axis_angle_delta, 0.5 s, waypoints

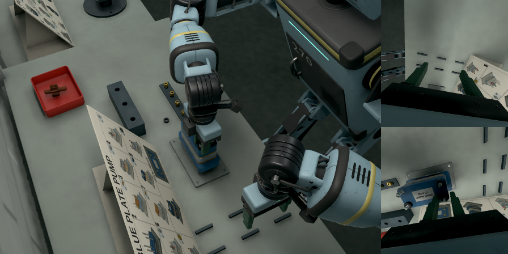R 493 62 136, 0 0 -100, -1 100 0, 28. L 473 324 198, 0 0 -100, 100 1 0, 78. Base. Camera 775 598 992, -26 -55 -79, -90 44 -1

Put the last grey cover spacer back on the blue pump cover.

right position: 0.3 -4.3 4.6; gripper: 3.3
left position: 0.0 0.0 0.0
